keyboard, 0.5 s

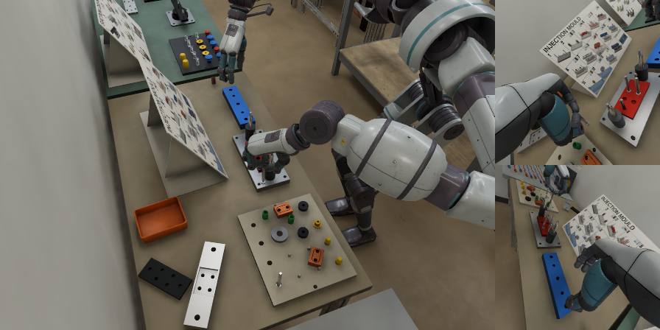R -47 745 1072, -1 100 1, -43 0 -90, 71, tips 21 12 153, 34 103 155, 9 104 155. L 42 749 619, -5 100 0, 98 5 -18, 0, tips 25 -45 133, 28 -68 135, 9 -56 79. Base. Camera 885, 0 76 65, 100 0 0

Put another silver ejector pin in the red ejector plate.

L> a8 r2 w105 j2
